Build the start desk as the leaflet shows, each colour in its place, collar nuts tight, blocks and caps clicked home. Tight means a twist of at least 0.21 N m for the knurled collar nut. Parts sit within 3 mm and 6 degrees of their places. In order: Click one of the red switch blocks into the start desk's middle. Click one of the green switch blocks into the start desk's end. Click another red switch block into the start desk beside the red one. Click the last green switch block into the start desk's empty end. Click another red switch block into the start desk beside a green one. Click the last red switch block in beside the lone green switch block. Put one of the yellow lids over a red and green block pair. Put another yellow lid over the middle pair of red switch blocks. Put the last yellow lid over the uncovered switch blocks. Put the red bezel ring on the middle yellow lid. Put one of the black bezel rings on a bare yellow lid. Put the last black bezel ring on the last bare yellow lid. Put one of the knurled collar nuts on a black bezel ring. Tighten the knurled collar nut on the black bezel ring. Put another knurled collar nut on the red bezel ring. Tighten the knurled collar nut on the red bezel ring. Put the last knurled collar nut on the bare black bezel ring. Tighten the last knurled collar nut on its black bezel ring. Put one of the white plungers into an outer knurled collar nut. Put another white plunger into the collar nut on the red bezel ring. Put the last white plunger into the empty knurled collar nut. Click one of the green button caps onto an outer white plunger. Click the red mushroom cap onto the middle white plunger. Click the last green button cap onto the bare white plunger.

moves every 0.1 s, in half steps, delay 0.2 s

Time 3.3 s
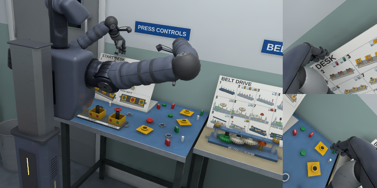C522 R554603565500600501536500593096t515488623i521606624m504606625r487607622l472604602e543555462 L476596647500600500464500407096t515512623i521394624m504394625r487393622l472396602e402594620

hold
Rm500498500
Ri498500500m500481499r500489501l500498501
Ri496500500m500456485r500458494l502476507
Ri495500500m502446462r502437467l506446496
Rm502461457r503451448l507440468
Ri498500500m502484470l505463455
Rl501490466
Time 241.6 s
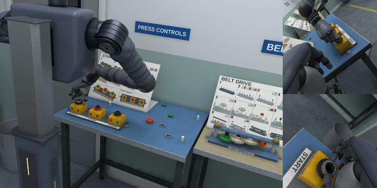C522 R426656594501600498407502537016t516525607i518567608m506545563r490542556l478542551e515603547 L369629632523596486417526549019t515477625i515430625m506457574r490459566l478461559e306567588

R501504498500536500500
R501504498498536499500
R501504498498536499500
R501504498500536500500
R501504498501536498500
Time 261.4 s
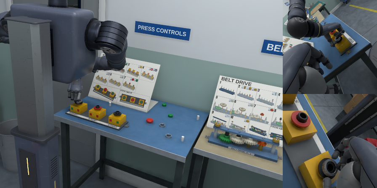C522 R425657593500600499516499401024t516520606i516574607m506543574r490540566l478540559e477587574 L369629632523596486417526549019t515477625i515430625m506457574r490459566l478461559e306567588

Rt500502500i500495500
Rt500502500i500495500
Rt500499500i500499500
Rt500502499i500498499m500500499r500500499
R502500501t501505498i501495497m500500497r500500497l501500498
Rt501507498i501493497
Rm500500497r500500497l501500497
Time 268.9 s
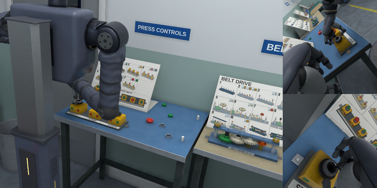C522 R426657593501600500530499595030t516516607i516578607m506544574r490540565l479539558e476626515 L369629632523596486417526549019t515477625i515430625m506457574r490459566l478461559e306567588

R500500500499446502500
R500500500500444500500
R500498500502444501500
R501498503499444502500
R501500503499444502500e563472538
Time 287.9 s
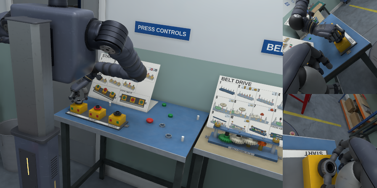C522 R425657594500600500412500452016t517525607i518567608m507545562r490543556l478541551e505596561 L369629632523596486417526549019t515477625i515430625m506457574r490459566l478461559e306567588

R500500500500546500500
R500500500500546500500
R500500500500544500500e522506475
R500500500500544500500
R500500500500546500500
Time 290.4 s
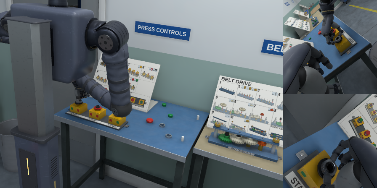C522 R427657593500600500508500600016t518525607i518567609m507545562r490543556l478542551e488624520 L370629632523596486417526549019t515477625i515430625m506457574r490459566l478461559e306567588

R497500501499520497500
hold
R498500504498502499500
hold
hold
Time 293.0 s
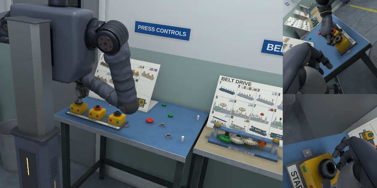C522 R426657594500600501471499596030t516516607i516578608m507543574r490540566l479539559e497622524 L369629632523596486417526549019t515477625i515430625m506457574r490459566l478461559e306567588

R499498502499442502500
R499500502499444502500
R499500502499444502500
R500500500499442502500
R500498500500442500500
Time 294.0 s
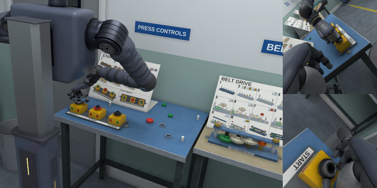C522 R426657594500600500402500519030t516516607i516578608m507543574r490540566l479539559e516602548 L369629632523596486417526549019t515477625i515430625m506457574r490459566l478461559e306567588

R498500499500444500500
R498500499500442500500
R498500499500442500500
R500500500498442499500
R500500500498442499500
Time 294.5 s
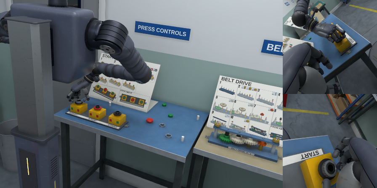C522 R425657594500600500406500465030t516516607i516578608m507543574r490540566l479539559e510596558 L369629632523596486417526549019t515477625i515430625m506457574r490459566l478461559e306567588

R498500499500444500500
R499500497500444500500
R501500498500444500500
R501500498500444500500
R500500500500442500500
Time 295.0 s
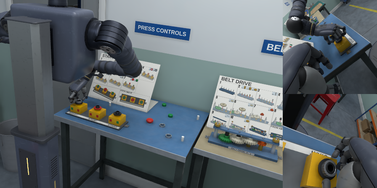C522 R425657594500600500438499421030t516516607i516578608m507543574r490540566l479539559e498592567 L369629632523596486417526549019t515477625i515430625m506457574r490459566l478461559e306567588

R500500500501442498500e450476526
R501500498501444498500
R501500498500444500500
R501500498500448500500
R500498500500454500500e463502501
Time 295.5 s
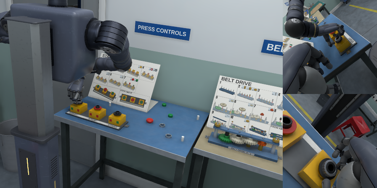C522 R425657593500600500488500401030t516516607i516578608m507543574r490540566l479539559e485587573 L369629632523596486417526549019t515477625i515430625m506457574r490459566l478461559e306567588

R500498500501464498500
R501500498501476498500
R502500501500486500500
R500500500
hold
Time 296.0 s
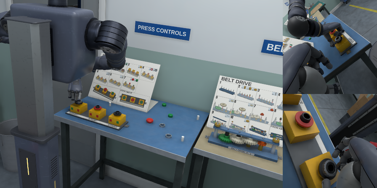C522 R425657593500600500523500403030t516516607i516578608m507543574r490540566l479539559e477587574 L369629632523596486417526549019t515477625i515430625m506457574r490459566l478461559e306567588

hold
Rt500505499i500495500
hold
Ri500495500
Rt501503500i501495500
Ri501495500
Rt501502500i501495500
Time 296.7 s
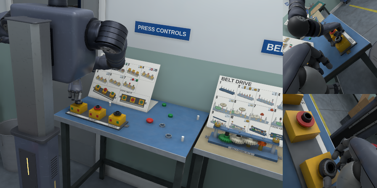C522 R425657593500600500524500403023t516520606i516573608m507543574r490540566l479539559e476586574 L369629632523596486417526549019t515477625i515430625m506457574r490459566l478461559e306567588

Rt500502500i500495500
Rt500503500i499500500
Ri500501500
Rt500503499i501495498m500500499r500500499
Rt501507498i502489496m500500497r500500497l500500498
Rt501511496i502486494
Rm500500497r500500497l501500497
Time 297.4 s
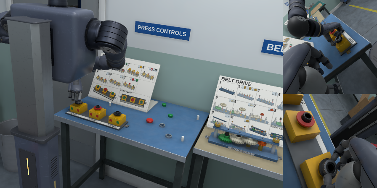C522 R425657593500600500524500403017t517524606i517568608m507543574r490540566l479539559e476586574 L369629632523596486417526549019t515477625i515430625m506457574r490459566l478461559e306567588

Rt501513496i503486494m500500497r500500497
Rm500500497l501501498
Rm500500497r500500497l500500498
hold
R502502501498504499500m500500497r500501497l500500498
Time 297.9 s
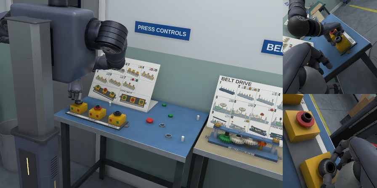C522 R425657593500600500524500403016t517525607i518567608m507544569r490540561l479540555e476586574 L369629632523596486417526549019t515477625i515430625m506457574r490459566l478461559e306567588

R502502501498510499500
R502502501500518500500i501486494m500500497r500501497l500501498
R500502500500528500500
R500502500500534500500
R500504500500536500500m500501499r500501499l500501499
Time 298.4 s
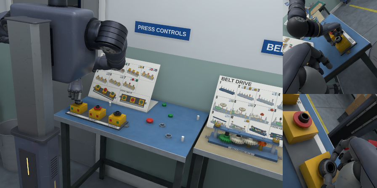C522 R425657593500600499517499401015t516525607i518567608m507544565r490541558l479540553e477587574 L369629632523596486417526549019t515477625i515430625m506457574r490459566l478461559e306567588

R500504500500536500500
R500502500500536500500
R500502500500536500500
R500502500500536500500
R500502500500536500500
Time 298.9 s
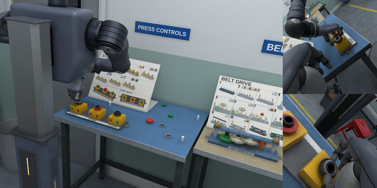C522 R425657594500600500484500401016t517525607i517567608m507545563r490542556l478542551e484590571 L369629632523596486417526549019t515477625i515430625m506457574r490459566l478461559e306567588

R500502500499536502500e532508487
R500502500499536502500
R500502500500536500500
R500502500500536500500
R500502500500536500500
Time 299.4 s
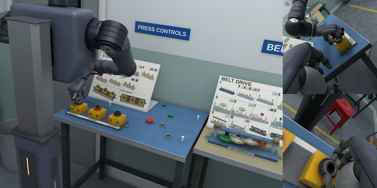C522 R425657594500600500452499412016t517525607i517567608m507545563r490542556l478542551e492593568 L369629632523596486417526549019t515477625i515430625m506457574r490459566l478461559e306567588

R500502500500536500500
R497502501499536502500
R497502501499536502500
R497502501500536500500
R498502499500536500500
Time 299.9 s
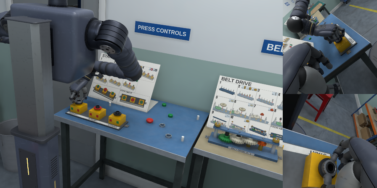C522 R425657594500600500426500433016t517525607i517567608m507545563r490542556l478542551e499596563 L369629632523596486417526549019t515477625i515430625m506457574r490459566l478461559e306567588

R498502499500536500500e528506481
R500500500500536500500
R500500500499536502500
R500500500501536503500
R500500500502534501500
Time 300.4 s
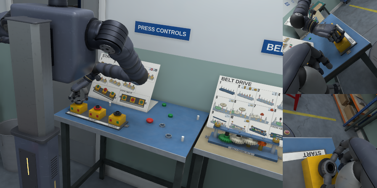C522 R426657594500600500408500461016t517525607i517567608m507545563r490542556l478542551e507599558 L369629632523596486417526549019t515477625i515430625m506457574r490459566l478461559e306567588

R500500500500530500500
R498500499500524500500
R498500499500516500500
hold
hold
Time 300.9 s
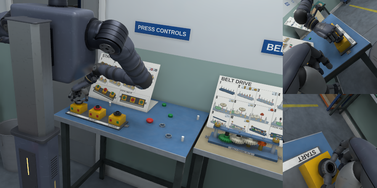C522 R426657594500600500401500490016t517525607i517567608m507545563r490542556l478542551e511601552 L369629632523596486417526549019t515477625i515430625m506457574r490459566l478461559e306567588

R498500499500506500500
R498500499500514500500
R498500499499522502500
R498500499499528502500
R500500500500530500500
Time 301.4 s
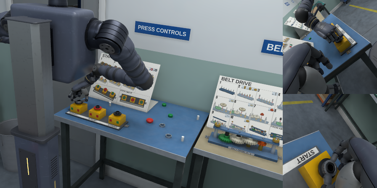C522 R426657594500600500400500498016t517525607i517567608m507545563r490542556l478542551e512602550 L369629632523596486417526549019t515477625i515430625m506457574r490459566l478461559e306567588

R499500502500532500500
R499500502500532500500
R500500500502532501500
R499500502502532501500
R499502502500532500500
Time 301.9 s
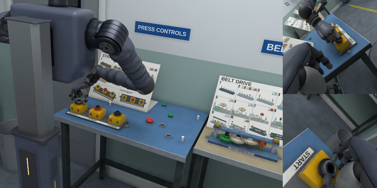C522 R426657594500600500403500526016t516525607i517567608m507545563r490542556l478542551e514605545 L369629632523596486417526549019t515477625i515430625m506457574r490459566l478461559e306567588

R499502502500532500500
R499502502500532500500
R499502502501532498500
R499500502501532498500t504513494m500501499r500501500
R502500501500532500500
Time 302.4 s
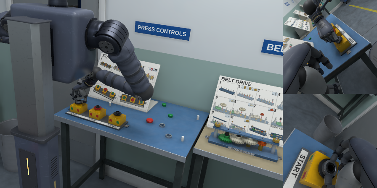C522 R426657594499600500415499553016t515525607i517567608m507545563r490542556l478542551e512610537 L370629632523596486417526549019t515477625i515430625m506457574r490459566l478461559e306567588

R501500503500532500500
R501500503500532500500
R502500501500532500500
R502500501501532498500
R502500501501532498500e475516482
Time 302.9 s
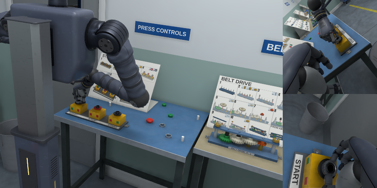C522 R426657594499600500434499575017t515525607i517567608m507546562r490543556l478542551e507616530 L369629632523596486417526549019t515477625i515430625m506457574r490459566l478461559e306567588

R502500501500532500500
R502500501500532500500
R502500501500532500500
R500500500500532500500
R500500500498534499500t507513494i502487494
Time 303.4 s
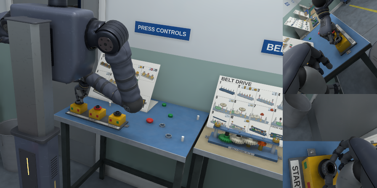C522 R426657594500600501459499591016t514525607i517567608m507546562r490543556l478542551e501621524 L369629632523596486417526549019t515477625i515430625m506457574r490459566l478461559e306567588

R497500501500534500500
R496500500500532500500
R494500499500530500500
R492500498500524500500
R492500498500518500500
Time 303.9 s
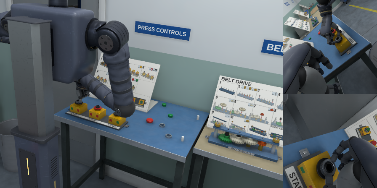C522 R427657594500600500488500599016t513525607i517566608m507546562r490543556l478542551e492624519 L370629632522596486417526549019t515477625i515430625m506457574r490459566l478461559e306567588

R494500499500512500500
Rt510513494i502488495
hold
R491500500
Rt507510496i501491496
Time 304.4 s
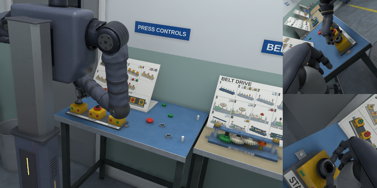C522 R427657594500600500502500600016t512525607i517566608m507546562r490543556l478542551e487625517 L370629632523596486417526549019t515477625i515430625m506457574r490459566l478461559e306567588

Rt502503499i500497499
Rt499499500i500501500
Rt499497500i500502500
Rt500496500i499503500
Rt501495500i500504500
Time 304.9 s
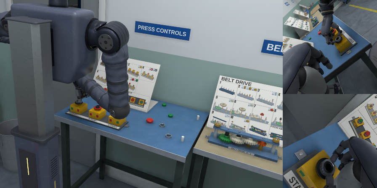C522 R427657594500600501502499600016t512525607i517567608m507546562r490543556l478542551e487625517 L370629632523596486417526549019t515477625i515430625m506457574r490459566l478461559e306567588

Rt501490501i499510499m500499505r500498503l500498504
Rt502494500m500499506r500497504l500499503
Rt503498500m500500506r500498506l501498506
Rt503501499m500500506
Rm500499505l501499504
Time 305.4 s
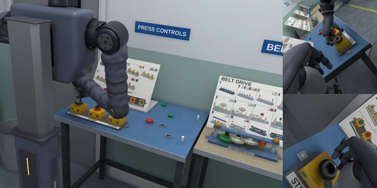C522 R426657594500600501502499600031t512515608i516577608m507544567r490541559l478540554e486625518 L369629632523596486417526549019t515477625i515430625m506457574r490459566l478461559e306567588

Rm500499504r500500502
Rr500500502
Rr500500502l500500501
Rr500500502
hold
hold
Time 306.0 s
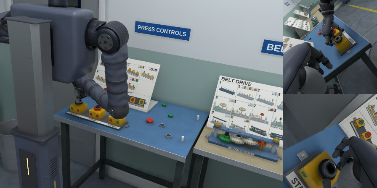C522 R426657594500600500502500600030t516516607i516578607m507544574r490540565l479539559e486625518 L369629632523596486417526549019t515477625i515430625m506457574r490459566l478461559e306567588

Rt501505499i500495500
hold
Rt501505500i501495500
Ri501495500
Rt500502500i500495500
Ri500495500
Rt500502500i500495500
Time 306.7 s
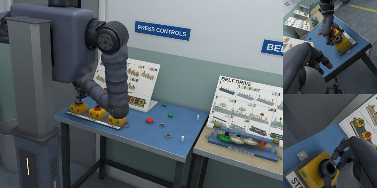C522 R426657594500600500502500600021t517521606i517572607m507544574r490540566l479539559e486625518 L369629632523596486417526549019t515477625i515430625m506457574r490459566l478461559e306567588

Rt501504500i501495500
Rt500502499i500497499
Rt501510496i502491495m500500498r500500498l500501498
Rt501517493i503484491m500500497r500500497l501500497
Rt502519493i504482490m500500497r500500497l501500497
Rt502520492i504480489m500500497r500500497l501500497
Rm500500497r500500497
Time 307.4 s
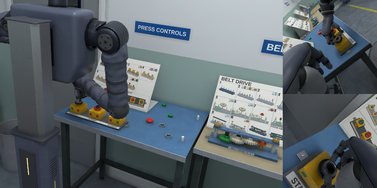C522 R426657594500600500502500600016t517524606i517567608m507544572r490540564l479539558e486625518 L369629632523596486417526549019t515477625i515430625m506457574r490459566l478461559e306567588

Ri501480489m500500497r500500497l500500498
Rm500500497r500500497l500500498
hold
R496500500500502500500m500500497r500501497l500501498
R496500500500506500500
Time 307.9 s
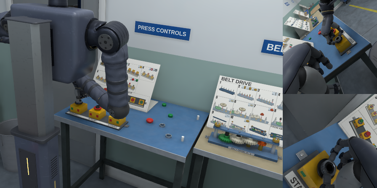C522 R427657594500600500502500600016t518525607i522566608m507544567r490540560l479539554e486625517 L370629632523596486417526549019t515477625i515430625m506457574r490459566l478461559e306567588

R496500500500512500500
R496500500500518500500t501520491m500501498r499501499l500501499e479500500
R496502500500522500500
R497502501500524500500
R499502502500524500500t504520490r500502499l500501500
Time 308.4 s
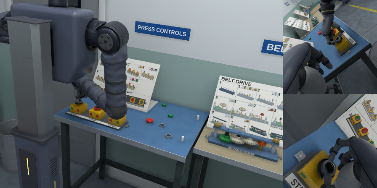C522 R426656593500600500512500599015t517525607i523566608m507544564r490541557l479541552e483625517 L370629632523596486417526549019t515477625i515430625m506457574r490459566l478461559e306567588

R499502502501524498500
R501502503501520498500t507520491i498480488
R501502503500516500500
Rt510520491
R504502500498506499500
